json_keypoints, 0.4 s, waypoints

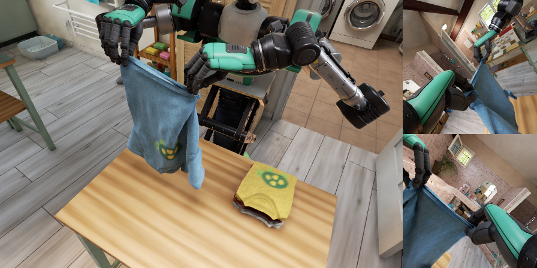R 509 -137 442, 50 10 -86, 84 18 51, 0, tips 17 45 122, 22 57 126, 4 55 124, -12 50 122, -28 53 109. L 507 57 441, 20 -46 -87, -36 79 -50, 0, tips 16 -42 123, 21 -58 126, 4 -56 126, -13 -53 123, -28 -51 109. Base. Camera 922 263 745, -65 -29 -70, -46 89 6
{"right": {"points": [449.3, -148.7, 545.6, 500.4, -138.4, 437.0, 517.2, -134.8, 447.1], "thumb": [16.8, 44.6, 121.9], "index": [22.4, 56.9, 125.9], "middle": [4.0, 55.2, 124.5], "ring": [-12.2, 50.3, 121.9], "little": [-28.0, 52.5, 109.2]}, "left": {"points": [482.9, 112.4, 545.1, 503.5, 65.5, 436.1, 510.8, 49.5, 446.2], "thumb": [16.0, -41.9, 123.1], "index": [21.0, -57.8, 126.1], "middle": [4.1, -56.3, 126.3], "ring": [-12.7, -53.1, 123.2], "little": [-28.0, -51.3, 109.0]}, "base": [0.0, 0.0, 0.000]}

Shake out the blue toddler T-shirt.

{"right": {"points": [450.2, -150.2, 545.4, 500.8, -139.9, 436.6, 517.8, -136.3, 446.7], "thumb": [17.6, 61.1, 114.1], "index": [20.2, 41.3, 119.5], "middle": [4.0, 50.1, 122.3], "ring": [-12.2, 50.8, 121.9], "little": [-28.0, 53.0, 109.3]}, "left": {"points": [483.0, 114.2, 545.5, 504.1, 67.5, 436.6, 511.4, 51.8, 446.6], "thumb": [18.0, -65.7, 111.9], "index": [19.6, -40.4, 118.9], "middle": [4.6, -46.3, 121.3], "ring": [-11.7, -46.1, 120.2]}, "base": [-0.1, -0.2, -0.001]}
